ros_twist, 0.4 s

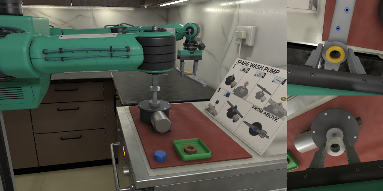R 572 1 160, 0 0 -100, 26 97 0, 41. L 779 118 182, 0 0 -100, -100 4 0, 53. Base. Camera 298 -899 425, 23 92 -31, 97 -24 1

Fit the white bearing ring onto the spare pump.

right_twist: {linear: {x: -0.001, y: 0.002, z: -0.025}, angular: {x: 0.00, y: 0.00, z: 0.00}}
right_gripper: {position: 0.031}
left_twist: {linear: {x: 0.000, y: 0.000, z: 0.000}, angular: {x: 0.00, y: 0.00, z: 0.00}}
left_gripper: {position: 0.043}
cmd_vel: {linear: {x: 0.000, y: 0.000}, angular: {z: 0.000}}
